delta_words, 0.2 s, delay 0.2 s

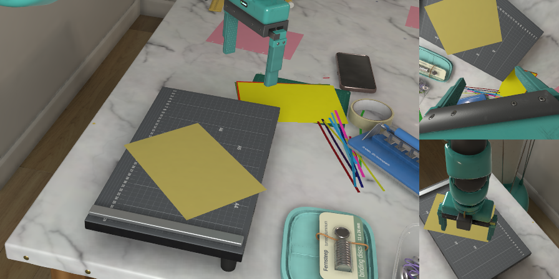R 98 488 908, 0 100 0, -53 0 85, 110. Camera 1428, 4 58 81, 100 -7 0

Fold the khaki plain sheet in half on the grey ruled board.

R left 36 down 36 near 41 tipaway 0
